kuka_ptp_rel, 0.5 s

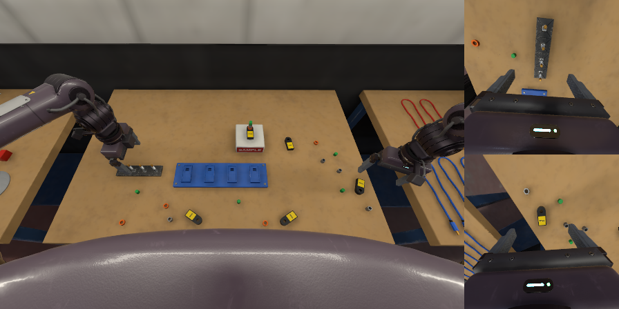R joints 70 87 -88 96 -72 -3 121, 379 -496 124, 0 0 -100, 39 92 0, 110. L joints 68 66 -80 97 -80 -10 29, 451 354 125, 0 0 -100, 100 0 0, 110. Torso joints 868. Base. Head 0 60. Camera 122 -1 702, 50 0 -86, 0 -100 0

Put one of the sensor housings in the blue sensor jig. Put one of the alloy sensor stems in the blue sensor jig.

R: PTP_REL {A1 -5.28, A2 -4.05, A3 -3.61, A4 -4.51, A5 8.71, A6 -1.14, A7 -0.79}
R: GRIP(47.4)
L: PTP_REL {A1 0.03, A2 -1.63, A3 -6.14, A4 -3.08, A5 6.08, A6 -0.29, A7 -1.56}
L: GRIP(44.6)
